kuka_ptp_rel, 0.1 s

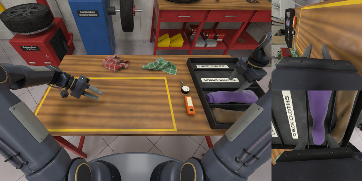R joints 16 27 -21 66 -8 77 51, 470 -507 134, 0 0 -100, -99 -12 0, 69. L joints 13 29 -10 98 34 74 152, 437 199 75, -6 -79 -61, -20 61 -77, 35. Torso joints 430. Base. Head 0 52. Camera 48 0 616, 61 0 -79, 0 -100 0

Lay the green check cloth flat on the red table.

R: PTP_REL {A1 -1.42, A2 -0.73, A3 0.42, A4 -0.29, A5 -0.69, A6 1.38, A7 -0.28}
R: GRIP(62.3)
